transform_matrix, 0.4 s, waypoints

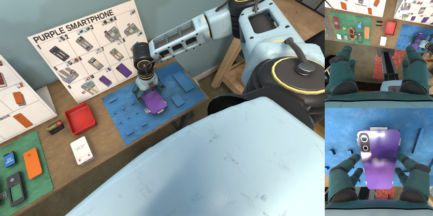R 414 -230 871, 0 0 -100, -14 -99 0, 79, tips 19 -48 131, 19 47 131, -19 47 131, -19 -47 131. L 508 172 1317, 0 0 -100, 0 -100 0, 112, tips 19 66 131, 19 -66 131, -19 -66 131, -19 66 131. Base. Head -40 64. Camera 102 -44 1460, 33 -28 -90, -65 -76 0
right matrix: 0.990 -0.142 0.002 0.414 -0.142 -0.990 0.001 -0.230 0.001 -0.001 -1.000 0.871; gripper: 0.079; thumb: 0.019 -0.048 0.131; index: 0.019 0.047 0.131; middle: -0.019 0.047 0.131; ring: -0.019 -0.047 0.131
left matrix: 1.000 0.000 -0.002 0.508 0.000 -1.000 0.002 0.172 -0.002 -0.002 -1.000 1.317; gripper: 0.112; thumb: 0.019 0.066 0.131; index: 0.019 -0.066 0.131; middle: -0.019 -0.066 0.131; ring: -0.019 0.066 0.131
base: 0.000 0.000 0.000
head: -0.705 1.116

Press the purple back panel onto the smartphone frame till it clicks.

right matrix: 0.990 -0.138 -0.001 0.403 -0.138 -0.990 -0.002 -0.228 -0.001 0.002 -1.000 0.883; index: 0.019 0.048 0.131; middle: -0.019 0.048 0.131; ring: -0.019 -0.048 0.131
left matrix: 1.000 0.000 -0.003 0.508 0.000 -1.000 0.001 0.172 -0.003 -0.001 -1.000 1.317
base: 0.000 0.000 -0.001
head: -0.704 1.115
